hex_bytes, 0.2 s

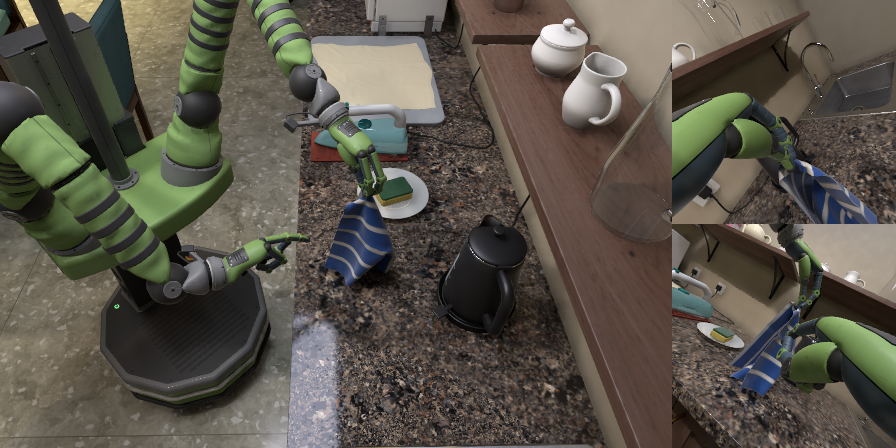R -107 861 620, 57 77 28, 69 -64 34, 0, tips 35 92 108, 30 119 143, 5 30 68. L 68 718 712, 28 91 -30, -63 41 66, 0, tips 13 -36 146, 22 -45 142, 6 -48 142. Camera 991, 1 76 65, 100 -1 0

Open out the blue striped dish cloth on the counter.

800800800800800800FFF8008008008008008008008008007E17926D386B811803FFF800800800800800800800800800
